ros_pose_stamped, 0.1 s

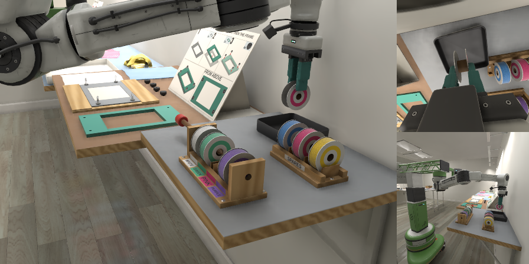R 948 73 141, 0 0 -100, 5 -100 0, 24. Camera 381 -721 383, 33 87 -37, 94 -35 1
pose: {position: {x: 0.9483, y: 0.0726, z: 0.1410}, orientation: {x: -1.000, y: -0.023, z: 0.002, w: 0.000}}
gripper: {position: 0.0235}

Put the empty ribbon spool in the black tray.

pose: {position: {x: 0.9485, y: 0.0726, z: 0.1335}, orientation: {x: -1.000, y: -0.023, z: 0.002, w: 0.000}}
gripper: {position: 0.0135}
